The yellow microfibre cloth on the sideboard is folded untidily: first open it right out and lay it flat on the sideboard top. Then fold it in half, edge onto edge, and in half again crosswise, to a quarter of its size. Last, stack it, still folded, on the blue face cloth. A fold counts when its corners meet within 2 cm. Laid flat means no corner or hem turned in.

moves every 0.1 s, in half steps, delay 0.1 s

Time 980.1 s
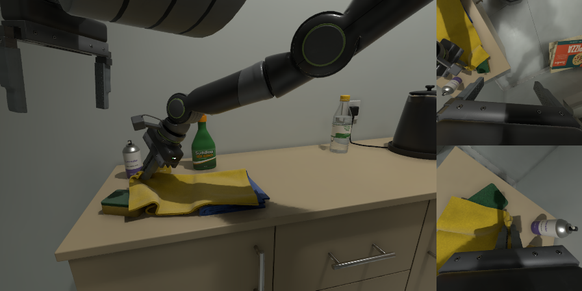C517 R449558381443581512443450565006e546489348 L443509332485599496462491408110e494482280

R530482492513474479500
R529482494513474479500
R529484494513474479500
R529484494511472481500
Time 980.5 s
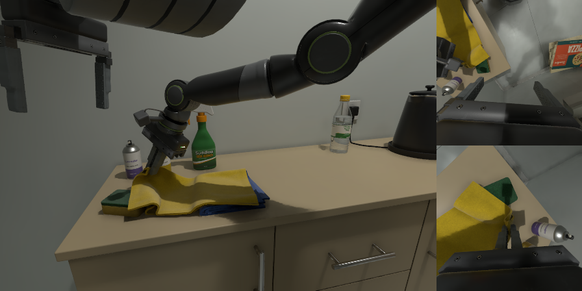C517 R455555380454588510424455547006e548492347 L443509332485599496462491408110e494482280

R530486492507468483500
R531486495506468485500
R534488495505468486500
R535488493503466485500
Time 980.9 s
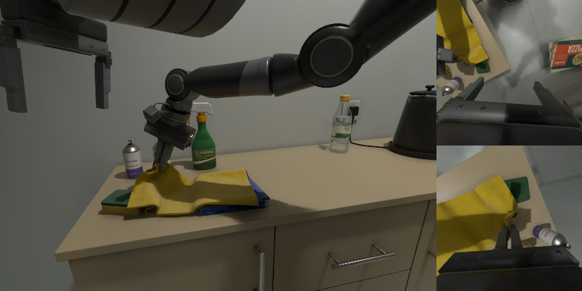C517 R461552380463593505411463525006e550493348 L443509332485599496462491408110e494481280

R534490495503466485500
R534492495505466486497
R535494496503466485500
R535494496503466485500
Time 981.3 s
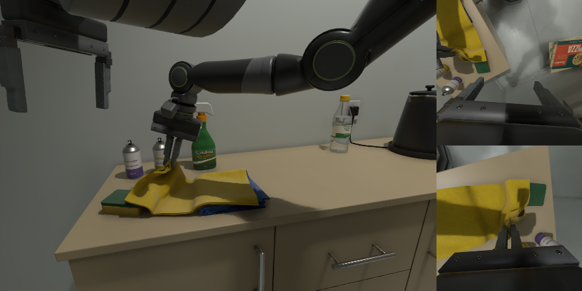C517 R468551379473596499404473499006e551494350 L443509332485599496462491408110e494482280

R534492498505468486500
R536494499505468486500
R536494499503466490500
R533496499500464493500
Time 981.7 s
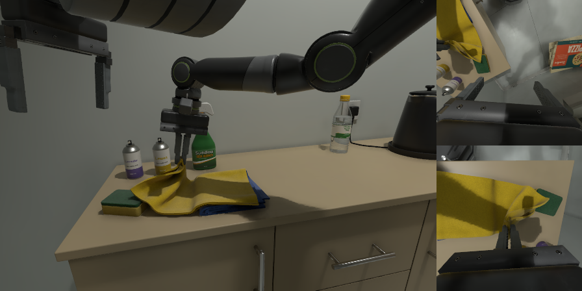C517 R475550379482598496405482474005e553495350 L443509332485599496462491408110e494482280

R533496499499462494507
R533496499496464495500
R533498502496464495500
R532498504498464496500
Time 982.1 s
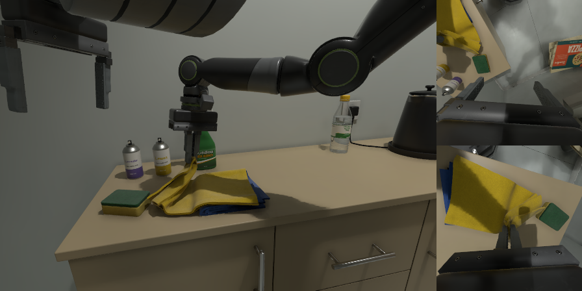C517 R482550380488599491416485449005e555497353 L443509332485599496462491408110e494482280

R532498504498464496507
R534498505498464496500
R535500503498464496500
R533502502498464496500
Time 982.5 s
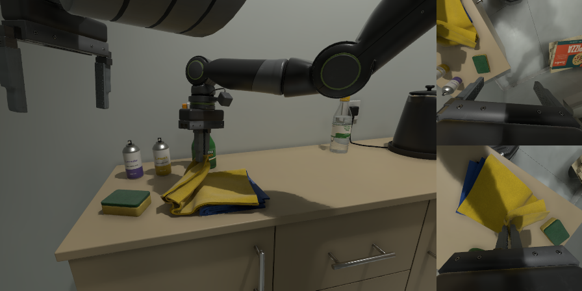C517 R489550381494599487433486428006e558498355 L443509332485599496462491408110e494481280

R534502505497464500500
R535502506496464505500
R538504505494464508500
R535506506492464507500
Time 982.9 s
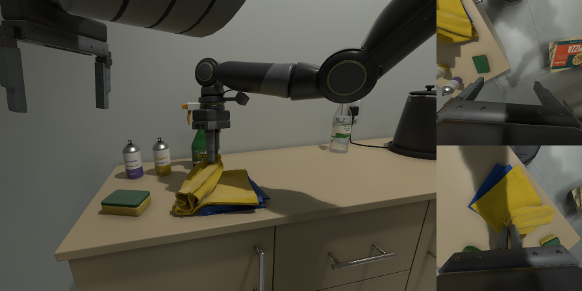C517 R496551383496598482456482412006e564501357 L443509332485599496462491408110e494481280

R535506506492466507500
R531506505495470506500
R525506503496476505500
R519502501498484503500
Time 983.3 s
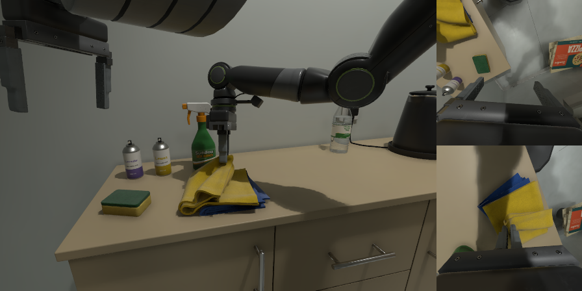C517 R503553384496597477477477405006e569503359 L443509332485599496462491408110e494481280

R510500500499492502500
hold
hold
hold
hold
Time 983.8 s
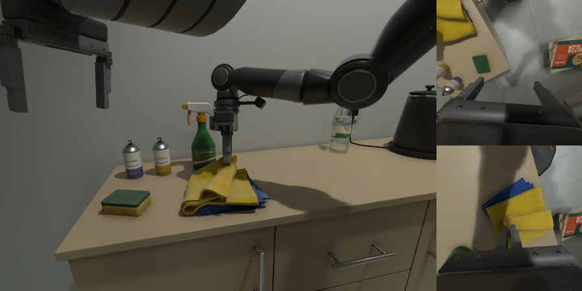C517 R504553385496597476481476405006e569503359 L443509332485599496462491408110e494481280

hold
R501496496
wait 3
R507504500496496502500
R516510505492492501500
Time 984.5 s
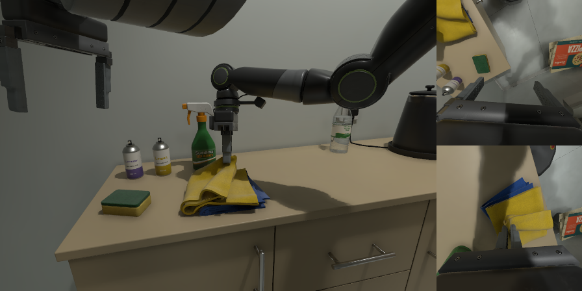C517 R504553385496597476481476405006e570503360 L443509332485599496462491408110e494481280

R521514508489488502500
R522514511488486503500
R523516512486486502500
R523516509486486502500
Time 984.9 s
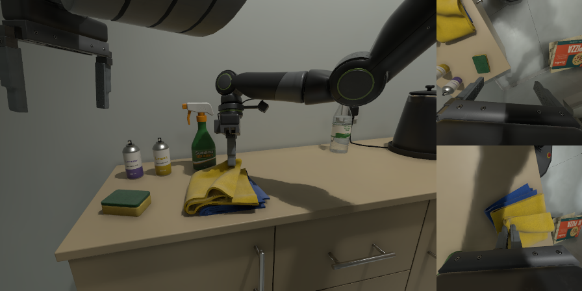C517 R508557387497594467490467406006e571501364 L443509332485599496462491408110e494481280

R520512507489488502500
R516508505493492500500
R509502501497496500500
R504498498
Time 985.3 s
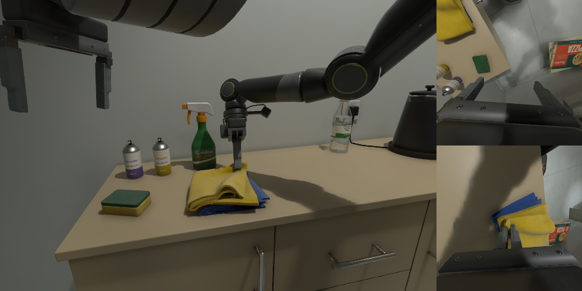C517 R512560389500591460498460409006e571499367 L443509332485599496462491408110e494481280

hold
hold
R500504500497498500500
R500508503496496499500
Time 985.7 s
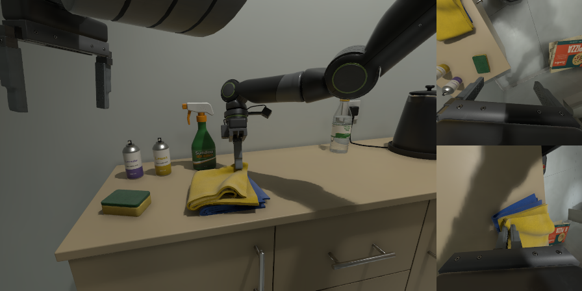C517 R512560389499591459498459409006e570498368 L443509332485599496462491408110e494481280

R500504503
hold
hold
hold
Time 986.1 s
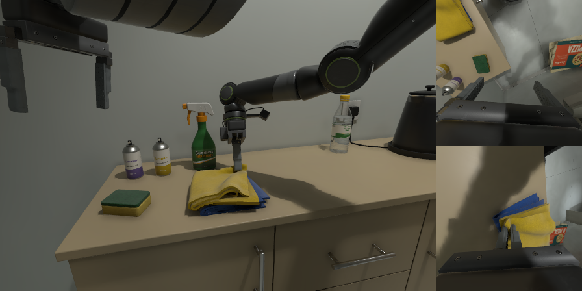C517 R512562390501591458499458409006e568496369 L443509332485599496462491408110e494481280

R504498495
hold
R502498497500500500520
hold
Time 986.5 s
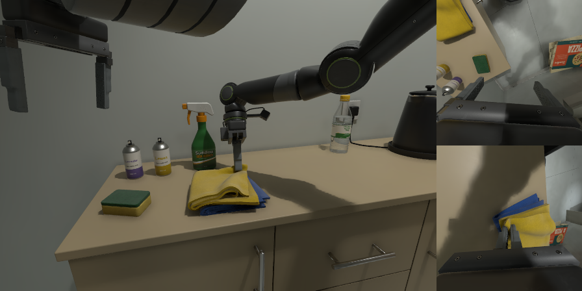C517 R512562390501591458499458409006e568496368 L443509332485599496462491408110e494481280

R502496497
hold
hold
hold
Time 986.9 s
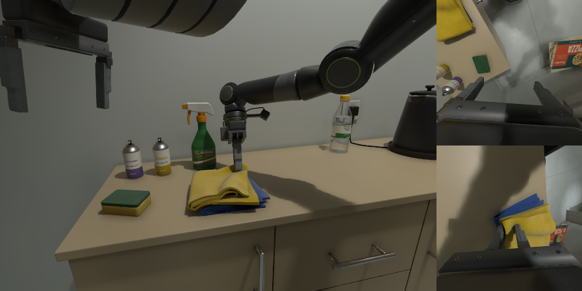C517 R512562390501591458499458409026e568496369 L443509332485599496462491408110e494481280

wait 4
R500486497503500500500
R498468499509500501500
R497458490514500501500
R496454475520500500500
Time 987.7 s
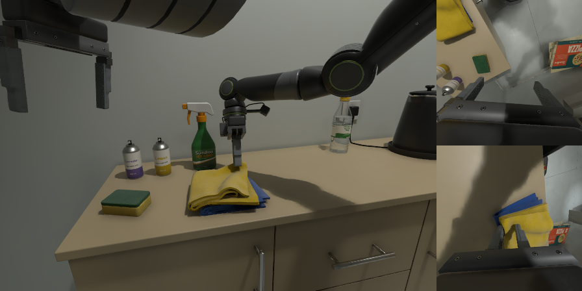C517 R511556390500593463499463407026e571499367 L443509332485599496462491408110e494481280

R491460454523500499500
R488474432524500500500
R484486419526502499500
R484492417526502499500
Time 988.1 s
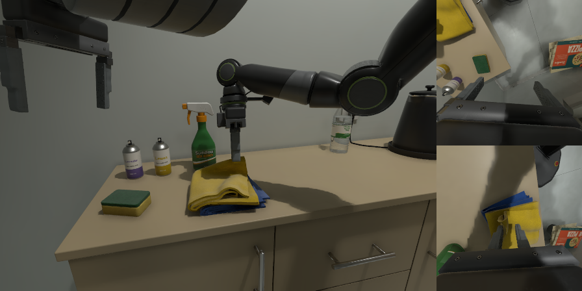C517 R509550377500598482498482402026e572509352 L443509332485599496462491408110e494481280

R482498423524500500500
R481508431520500500500
R482516443516500499500
R486520458511500498500
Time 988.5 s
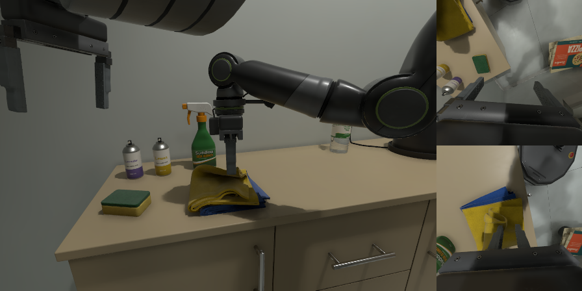C517 R504552363500600497498497400026e569513332 L443509331485599496462491408110e494481280

R492514474506500499500
R495506489
hold
hold
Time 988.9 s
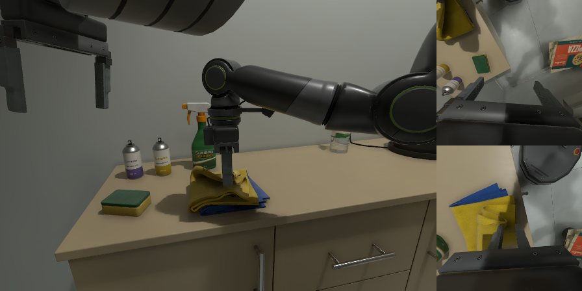C517 R503554359500600500498500400026e568513328 L443509332485599496462491408110e494481280

hold
R500486500502508501500
R499476504502516501500
R500470510500524500500
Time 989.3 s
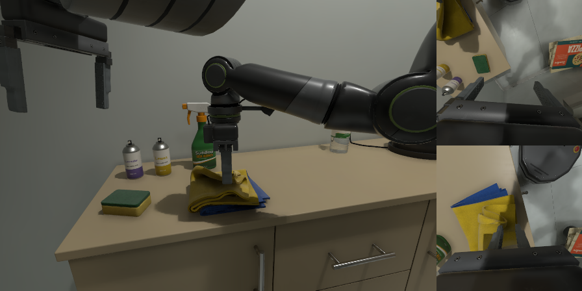C517 R503552360500600500492500400026e568513328 L443509332485599496462491408110e494481280

R504466515497532500500
R508472513496534502500
R512480514495536504500
R515484513494536505500
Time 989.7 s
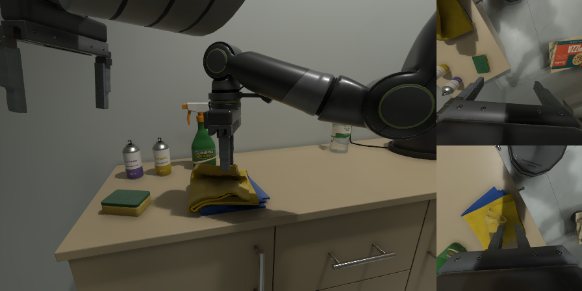C517 R504546363498600498467497406026e568512333 L443509332485599496462491408110e494481280

R517488515494536505500
R518490516495536504500
R520488517495536504500
R518488516494536505500
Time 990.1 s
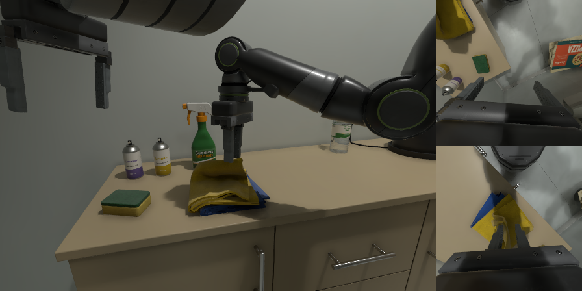C517 R507544367493600495442492419026e573514338 L443509332485599496462491408110e494481280

R518488516495536506500
R518488516495534506500
R518488516494534505500
R518488516494536505500
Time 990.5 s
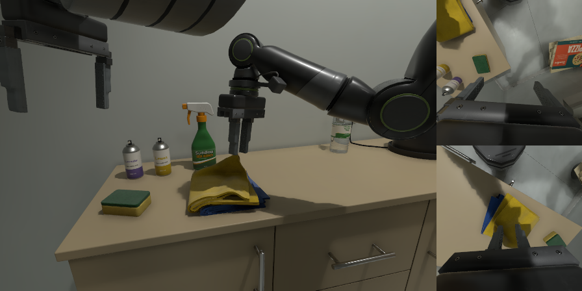C517 R511541371487599493423486438026e578515343 L443509332485599496462491408110e494481280

R517488517495536504500
R515488516495534504500
R515490513495532504500
R513492509496524505500
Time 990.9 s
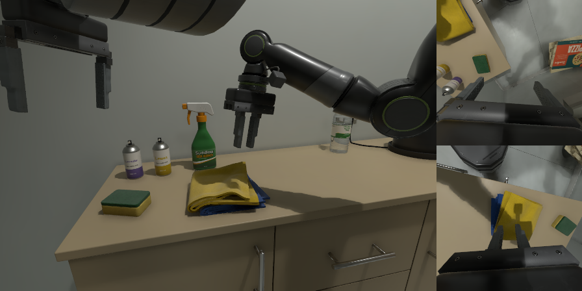C517 R514539375482598493410481461026e583515347 L443509332485599496462491408110e494481280

R510494507498516503500
hold
R501498498500502500500
R501498498
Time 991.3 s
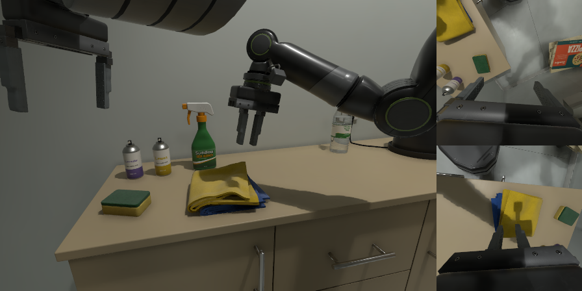C517 R516538376480598493407479468026e585516348 L443509332485599496462491408110e494481280

hold
R501498498500498500510
R502500501500492500500
R500504507501486498500
R497508510501476498500
